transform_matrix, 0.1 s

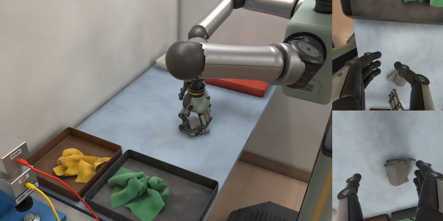R 480 13 106, 0 0 -100, -95 32 0, 126, tips 0 -73 145, 23 71 147, 0 71 147, -23 71 147. L 375 237 163, 0 0 -100, 100 0 0, 30, tips 0 24 145, 23 -23 147, 0 -23 147, -23 -23 147. Base. Camera -18 1182 933, 39 -73 -56, -88 -48 0
right matrix: -0.319 -0.948 0.003 0.480 -0.948 0.319 -0.001 0.013 0.000 -0.003 -1.000 0.106; gripper: 0.126; thumb: 0.000 -0.073 0.145; index: 0.023 0.071 0.147; middle: 0.000 0.071 0.147; ring: -0.023 0.071 0.147
left matrix: 0.004 1.000 -0.002 0.375 1.000 -0.004 -0.001 0.237 -0.001 -0.002 -1.000 0.163; gripper: 0.030; thumb: 0.000 0.024 0.145; index: 0.023 -0.023 0.147; middle: 0.000 -0.023 0.147; ring: -0.023 -0.023 0.147
base: 0.000 0.000 0.000

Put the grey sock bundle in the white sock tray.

right matrix: -0.352 -0.936 -0.002 0.470 -0.936 0.352 0.006 0.034 -0.005 0.004 -1.000 0.097; thumb: 0.000 -0.073 0.144; index: 0.023 0.070 0.147; middle: 0.000 0.070 0.147
left gripper: 0.031; middle: 0.000 -0.023 0.146
